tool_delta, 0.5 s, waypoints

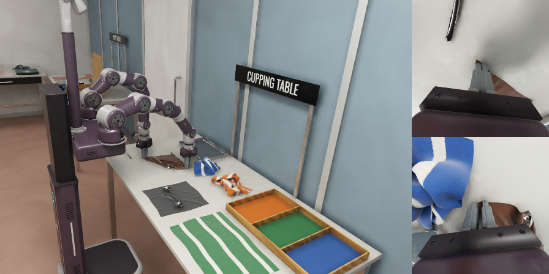R -60 867 1736, 0 100 0, -85 0 -53, 13. L -350 872 1850, 0 100 0, 62 0 78, 2. Base. Camera 885, 2 36 93, 100 -6 0

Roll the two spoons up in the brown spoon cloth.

R501499494500500500511 L500499502500500500498 B500500500
